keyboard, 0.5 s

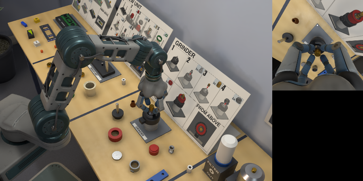R 63 913 823, 0 100 0, 52 0 -85, 32, tips 0 -26 158, 25 0 158, 0 25 158, -25 0 157. Base. Camera 1845, 0 71 71, 100 0 0

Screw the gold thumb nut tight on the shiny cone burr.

> q60
